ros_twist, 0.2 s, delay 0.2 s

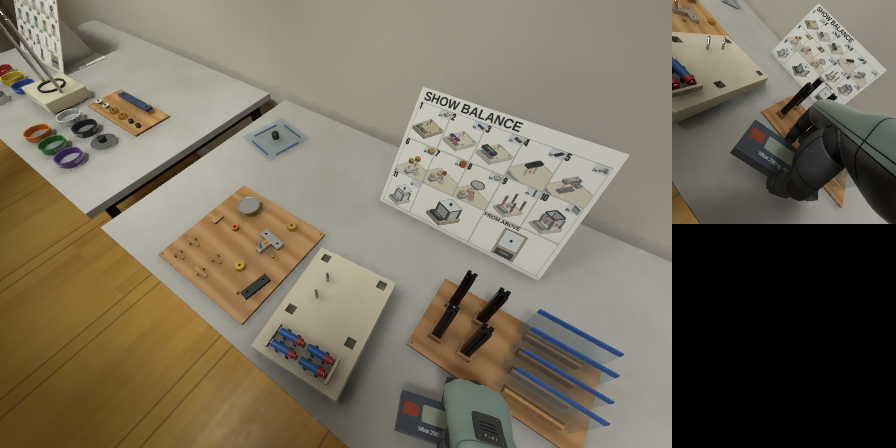R 503 20 77, 0 -1 -100, 81 59 0, 32, tips 19 21 149, 19 91 150, 8 54 76, -14 51 67. Base. Camera 347 68 661, 34 50 -79, 80 -60 -3

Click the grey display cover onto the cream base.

twist: {linear: {x: -0.059, y: 0.118, z: 0.036}, angular: {x: -0.01, y: 0.04, z: -0.09}}
gripper: {position: 0.017}
thumb: {thumb_x: 0.000, thumb_y: 0.000, thumb_z: 0.000}
index: {index_x: 0.000, index_y: 0.000, index_z: 0.000}
middle: {middle_x: 0.000, middle_y: 0.000, middle_z: 0.000}
ring: {ring_x: 0.000, ring_y: 0.000, ring_z: 0.000}
cmd_vel: {linear: {x: 0.000, y: 0.000}, angular: {z: 0.00}}
